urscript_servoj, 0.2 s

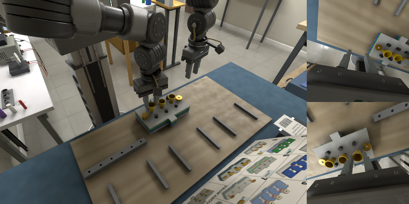R joints 102 1 -112 99 -67 8 23, 470 -17 100, 0 0 -100, -27 -96 0, 28. L joints 109 28 -115 113 -68 9 -7, 484 203 142, 0 0 -100, 0 -100 0, 40. Torso joints 781. Camera 799 -312 554, -52 48 -71, 68 73 -1
servoj([1.7739, 0.0157, -1.9526, 1.7263, -1.1629, 0.1466, 0.4037]) # right
rq_move(189) # right
servoj([1.8986, 0.4848, -2.0124, 1.9792, -1.1947, 0.1523, -0.1147]) # left
rq_move(163) # left
set_torso([0.781])

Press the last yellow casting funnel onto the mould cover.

servoj([1.7762, 0.0119, -1.9727, 1.7256, -1.1430, 0.1468, 0.2614]) # right
rq_move(255) # right
